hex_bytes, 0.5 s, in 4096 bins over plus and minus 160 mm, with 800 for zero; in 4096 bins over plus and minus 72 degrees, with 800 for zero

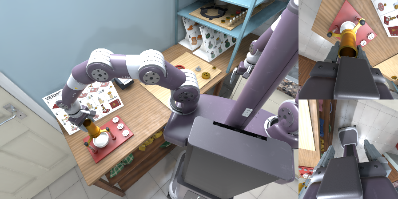R 428 683 589, 0 100 0, 91 0 -42, 94. L -415 715 404, 0 100 0, 38 0 93, 54. Base. Camera 948, -9 79 60, 99 12 0

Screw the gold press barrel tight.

8008008008008008000007FE80E826805803CAE8E1800800800
